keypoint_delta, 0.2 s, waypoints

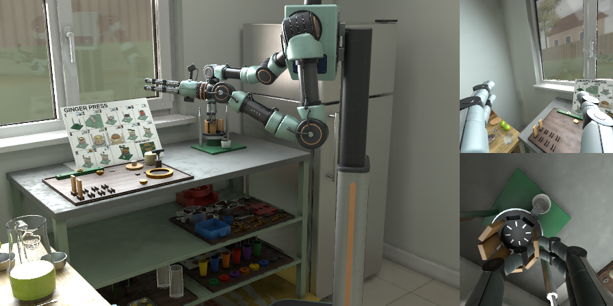R -90 501 2508, -2 100 -5, -17 -5 -98, 2, tips 0 -10 145, 12 9 147, -12 10 146. L -248 231 1761, -97 -8 25, 23 18 96, 126, tips 0 75 145, 12 -74 147, -12 -74 147. Base. Camera 650, 0 26 97, 100 1 0

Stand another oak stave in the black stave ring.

R500506499500501497501501506t500519489i500484492m500484493 L500500500500500500500500500 B500500500
